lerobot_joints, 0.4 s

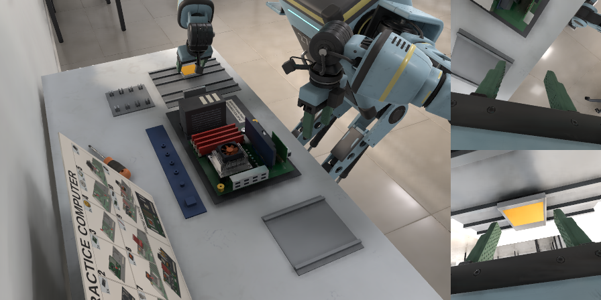R joints 132 36 -116 116 -98 103 -12, 445 -274 49, 1 -58 -82, 100 1 0, 81. L joints 139 81 -87 134 107 -103 -15, 345 348 181, 0 0 -100, -94 -35 0, 60. Torso joints 355. Base. Camera 811 910 732, -29 -69 -66, -92 40 -2
{"right_j1.pos": 132.1, "right_j2.pos": 36.4, "right_j3.pos": -115.9, "right_j4.pos": 116.3, "right_j5.pos": -97.6, "right_j6.pos": 103.5, "right_j7.pos": -12.1, "right_grip.pos": 73, "left_j1.pos": 138.9, "left_j2.pos": 80.8, "left_j3.pos": -87.2, "left_j4.pos": 133.9, "left_j5.pos": 107.0, "left_j6.pos": -102.7, "left_j7.pos": -14.7, "left_grip.pos": 54, "t1.pos": 354.7, "forward.pos": 0.0, "left.pos": 0.0, "turn_left.pos": 0.0}

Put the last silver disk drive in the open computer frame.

{"right_j1.pos": 131.1, "right_j2.pos": 37.3, "right_j3.pos": -116.8, "right_j4.pos": 116.4, "right_j5.pos": -99.4, "right_j6.pos": 102.6, "right_j7.pos": -12.3, "right_grip.pos": 73, "left_j1.pos": 138.9, "left_j2.pos": 80.8, "left_j3.pos": -87.2, "left_j4.pos": 133.9, "left_j5.pos": 107.0, "left_j6.pos": -102.7, "left_j7.pos": -14.7, "left_grip.pos": 54, "t1.pos": 354.7, "forward.pos": 0.0, "left.pos": 0.0, "turn_left.pos": 0.0}
